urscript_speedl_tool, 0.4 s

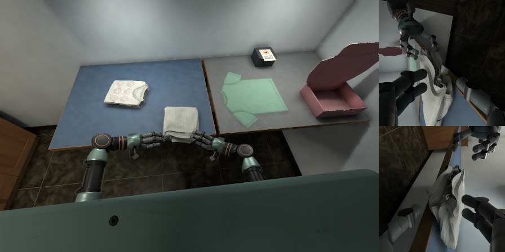R 34 678 306, -86 27 43, -25 -96 12, 60, tips 0 -39 145, 12 37 147, -12 38 147. L -142 649 281, 85 46 24, -45 89 -13, 43, tips 0 31 145, 12 -30 147, -12 -30 147. Base. Camera 1476, 0 87 49, 100 0 0

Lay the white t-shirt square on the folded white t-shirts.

speedl(in_tool([0.005, 0.010, 0.034, -0.21, 0.00, 0.00]), a=5) # right
rq_move(133) # right
set_thumb([0.000, 0.000, 0.000]) # right
set_index([0.000, 0.000, 0.000]) # right
set_middle([0.000, 0.000, 0.000]) # right
speedl(in_tool([0.000, 0.000, 0.000, 0.00, 0.00, 0.00]), a=5) # left
rq_move(167) # left
set_thumb([0.000, 0.000, 0.000]) # left
set_index([0.000, 0.000, 0.000]) # left
set_middle([0.000, 0.000, 0.000]) # left
set_base([0.000, 0.000, 0.000])
